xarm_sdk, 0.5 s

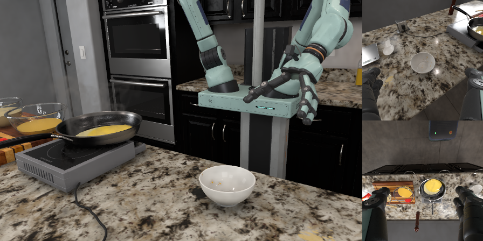R 521 -355 1512, 24 -2 -97, 9 100 0, 152, tips 0 -92 177, 15 90 178, -15 90 178. L 767 367 1152, 65 -34 -68, -47 -88 0, 152, tips 0 108 166, 15 -107 168, -15 -107 168. Camera 1535 627 1371, -77 -57 -30, -59 81 -4
right.set_servo_cartesian([520.8, -355.5, 1511.5, -179.9, 14.2, 174.6])
right.set_gripper_position(850)
right.move_thumb(0.0, -91.8, 176.7)
right.move_index(15.2, 90.2, 178.2)
right.move_middle(-15.2, 90.1, 178.2)
left.set_servo_cartesian([767.5, 366.8, 1152.5, 180.0, -47.3, -28.0])
left.set_gripper_position(850)
left.move_thumb(0.0, 108.3, 166.0)
left.move_index(15.2, -106.5, 167.9)
left.move_middle(-15.2, -106.7, 167.6)

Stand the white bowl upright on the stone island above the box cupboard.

right.set_servo_cartesian([520.9, -355.9, 1511.4, -179.9, 14.2, 174.6])
left.set_servo_cartesian([766.2, 367.1, 1154.0, 179.9, -47.2, -28.0])
left.move_index(15.2, -106.1, 168.6)
left.move_middle(-15.2, -106.8, 167.5)
